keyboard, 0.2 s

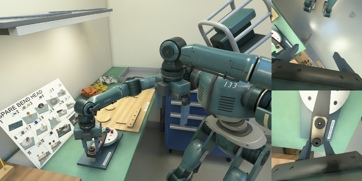R -217 580 639, 0 100 -1, 99 0 12, 36. L 101 335 528, 0 100 0, 53 0 -85, 110. Base. Camera 662, -2 43 90, 100 4 0

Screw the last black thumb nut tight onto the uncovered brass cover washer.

R> a1 q24
